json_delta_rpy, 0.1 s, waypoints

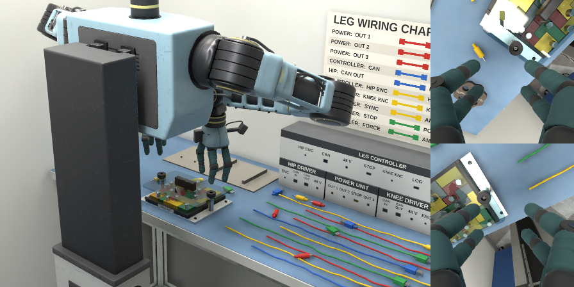R 259 -19 137, 0 1 -100, -48 -88 -1, 51, tips 19 -33 131, 19 34 131, -19 33 131, -19 -33 131. L 292 226 139, 0 -1 -100, -82 -58 0, 51, tips 19 33 131, 19 -34 131, -19 -33 131, -19 33 131. Base. Camera -854 -944 787, 72 59 -37, 64 -77 1

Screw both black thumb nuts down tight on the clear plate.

{"right": {"position": {"x": -3.1, "y": -24.4, "z": 13.2}, "rotation": {"roll": -0.4, "pitch": 0.2, "yaw": 0.5}, "grip": 0.46, "thumb": {"thumb_x": 0.1, "thumb_y": 0.2, "thumb_z": 0.0}, "index": {"index_x": 0.0, "index_y": 0.8, "index_z": 0.0}, "middle": {"middle_x": 0.0, "middle_y": 0.3, "middle_z": 0.0}, "ring": {"ring_x": 0.0, "ring_y": -0.7, "ring_z": 0.0}}, "left": {"position": {"x": 11.3, "y": 10.7, "z": 12.8}, "rotation": {"roll": 0.5, "pitch": 0.1, "yaw": 0.1}, "thumb": {"thumb_x": -0.1, "thumb_y": -0.4, "thumb_z": 0.0}, "index": {"index_x": 0.0, "index_y": 0.1, "index_z": 0.1}, "middle": {"middle_x": 0.0, "middle_y": -0.4, "middle_z": 0.0}, "ring": {"ring_x": 0.0, "ring_y": 0.3, "ring_z": 0.0}}, "base": {"forward": 0.1, "left": -0.1, "turn_left": 0.0}}
